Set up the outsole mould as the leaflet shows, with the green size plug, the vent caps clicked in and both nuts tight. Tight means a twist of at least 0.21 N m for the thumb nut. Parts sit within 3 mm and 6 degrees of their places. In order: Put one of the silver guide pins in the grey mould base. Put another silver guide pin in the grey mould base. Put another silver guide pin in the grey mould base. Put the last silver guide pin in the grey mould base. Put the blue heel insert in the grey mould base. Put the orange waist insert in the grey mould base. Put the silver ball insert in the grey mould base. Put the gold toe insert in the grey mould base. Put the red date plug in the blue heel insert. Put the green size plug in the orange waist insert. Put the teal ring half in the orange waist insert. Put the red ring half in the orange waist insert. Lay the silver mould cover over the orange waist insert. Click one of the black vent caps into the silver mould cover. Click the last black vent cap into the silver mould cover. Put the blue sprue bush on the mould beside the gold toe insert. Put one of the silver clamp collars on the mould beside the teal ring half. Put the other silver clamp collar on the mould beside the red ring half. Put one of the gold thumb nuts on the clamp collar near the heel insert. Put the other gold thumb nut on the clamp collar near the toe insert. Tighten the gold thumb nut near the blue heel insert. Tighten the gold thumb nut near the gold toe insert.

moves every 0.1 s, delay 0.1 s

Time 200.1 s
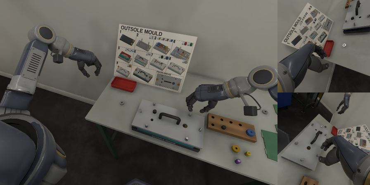C550 R568619327496600501406496533028t514525625i524568625m506569625r490540566l479540560e631568252 L449611370500600500410500456024t515473625i523434625m507434625r490460566l479461559e407594296

R552515488500505499500e505510475
R549518489500505499500e503510478
R544522490500504500500e501511484
R537525492499503500500e499512489
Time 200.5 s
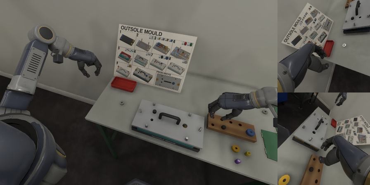C550 R591626323496600502409496541028t514525625i524568625m506569625r490540566l479540560e634573240 L449611370500600500410500456024t515473625i523434625m507434625r490460566l479461559e407594296

R525523494499502499500e498511495
R513518497500502499500e498509498
R505510498e499505500
hold
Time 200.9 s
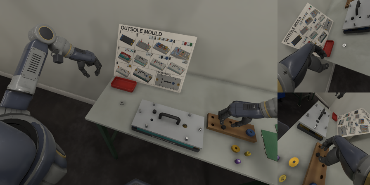C550 R603636321496600501410496544028t514525625i524568625m506569625r490540566l479540560e633578236 L449611370500600500410500456024t515473625i523434625m507434625r490460566l479461559e407594296

hold
hold
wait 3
R499499500
hold
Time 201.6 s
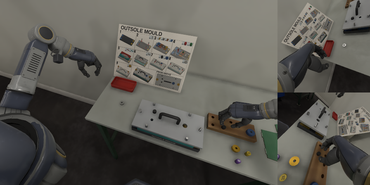C550 R603636321497600501410496544028t514525625i524568625m506569625r490540566l479540560e633578236 L449611370500600500410500456024t515473625i523434625m507434625r490460566l479461559e407594296

hold
R500500499
hold
R500501499
R499507498
R499513498
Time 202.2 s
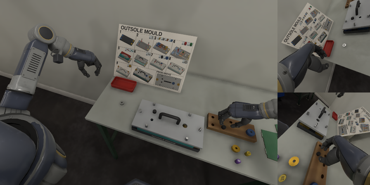C550 R603637321497600501410496544028t514525625i524568625m506569625r490540566l479540560e633578236 L449611370500600500410500456024t515473625i523434625m507434625r490460566l479461559e407594296

R500514498
R499511498
R499506499
R500502499
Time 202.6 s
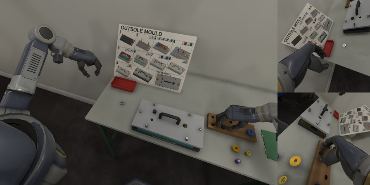C550 R603642321496600501410496544028t514525625i524568625m506569625r490540566l479540560e632581236 L449611370500600500410500456024t515473625i523434625m507434625r490460566l479461559e407594296

hold
Rt500505500i500495500m500496500
Rm500495500
Rt500506500i500494500m500495500
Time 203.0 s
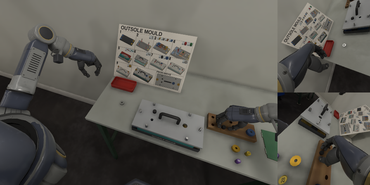C550 R603642321497600501410497544025t515526625i524566626m506567625r490540566l479540560e632582236 L449611371500600500410500456024t515473625i523434625m507434625r490460566l479461559e407594296

Rt500506500i499494500m500495500
Rt500506500i500494500m500495500
Rt500507500i500494500m500495500
Rt500508499i500499500m500497500
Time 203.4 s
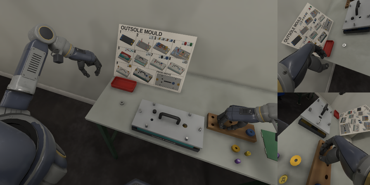C550 R603642321497600501410497544015t515530625i524559626m506561626r490540566l479540560e632581236 L449611371500600500410500456024t515473625i523434625m507434625r490460566l479461559e407594296

Rt500508499m500500499
Rt501507498i499496499m500497499
Rt501510497i499493498m500495498r500500497l500500498
Rt501509497
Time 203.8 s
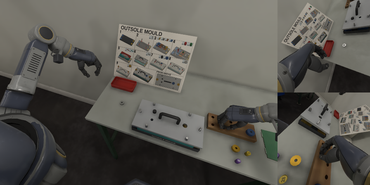C550 R603642321497600501410497544011t515533625i524559626m507560626r490540566l479540560e632581236 L449611371500600500410500456024t515473625i523434625m507434625r490460566l479461559e407594296

Rr500500497l500500497
Rm499495498r500500497
Rr500500497l500500498
Rr500500497l500501498
hold
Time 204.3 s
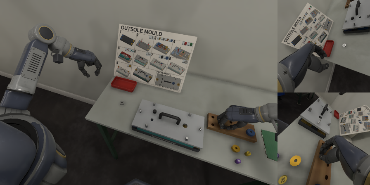C550 R603642321497600501410497544010t515533625i524558626m506559625r490540561l479540556e632581236 L449611371500600500410500456024t515473625i523434625m507434625r490460566l479461559e407594296

Rm500496498r500501498l500501498
hold
R500500499
R500498499r500501499l500500498
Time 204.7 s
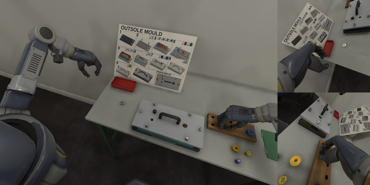C550 R603642321497600501410497544010t515533625i524558626m506559625r490541559l478541554e632581236 L449611371500600500410500456024t515473625i523434625m507434625r490460566l479461559e407594296

R500496499
R500492499
R499488499r500501499e502492501
R496483499e503489502
